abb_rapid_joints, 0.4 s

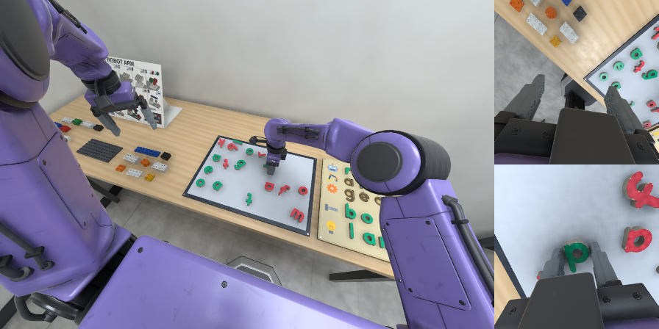R joints 115 -17 31 64 -9 -64 147, 540 48 21, 0 0 -100, -99 -10 0, 43. L joints 165 -9 -44 109 41 -78 7, 381 460 269, 0 0 -100, 56 -83 0, 94. Torso joints 705. Base. Camera 120 22 603, 56 18 -81, 31 -95 0
T_ROB_R: MoveAbsJ [114.7,-17.5,31.1,63.9,-9.0,-64.2,146.5], vmax, fine, tool0;
T_ROB_R: g_MoveTo 43.4;
T_ROB_L: MoveAbsJ [164.5,-8.8,-44.2,109.4,40.6,-78.2,6.6], vmax, fine, tool0;
T_ROB_L: g_MoveTo 94.0;
Set_torso [704.6];
Set_base [0.0,0.0,0.0];

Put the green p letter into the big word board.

T_ROB_R: MoveAbsJ [114.6,-17.5,31.0,64.3,-9.7,-63.1,146.5], vmax, fine, tool0;
T_ROB_R: g_MoveTo 28.8;
T_ROB_L: MoveAbsJ [164.5,-8.9,-44.2,109.4,40.6,-78.2,6.6], vmax, fine, tool0;
Set_base [0.0,0.1,0.0];
